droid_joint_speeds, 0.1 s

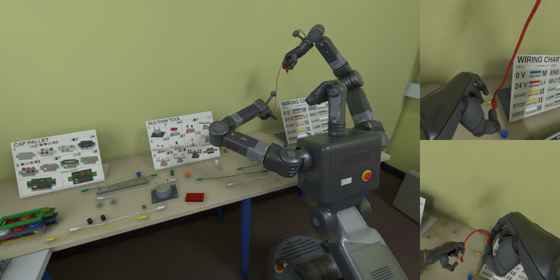R joints 146 13 -65 52 -91 104 -128, 530 -47 1281, -1 32 -95, 100 0 -1, 2, tips 18 34 107, 18 56 108, 7 45 63, -10 43 56, -22 41 51. L joints 120 45 -86 115 77 -49 98, 528 13 1008, 0 -74 -68, -100 0 0, 19, tips 17 -23 106, 17 -70 107, 6 -43 74, -10 -41 66, -22 -39 59. Torso joints 139. Base. Camera -521 705 1496, 86 -22 -46, -28 -96 -6

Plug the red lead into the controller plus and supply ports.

[-0.02, 0.01, 0.00, 0.03, 0.00, -0.01, 0.01, 1.00, 0.000, 0.000, 0.000, 0.000, 0.000, 0.000, 0.000, 0.000, 0.000, 0.000, 0.000, 0.000, 0.000, 0.000, 0.000, -0.04, 0.04, -0.12, 0.07, -0.14, 0.06, 0.05, 0.80, 0.000, 0.000, 0.000, 0.000, 0.000, 0.000, 0.000, 0.000, 0.000, 0.000, 0.000, 0.000, 0.000, 0.000, 0.000, 0.005, 0.000, 0.000, 0.00]
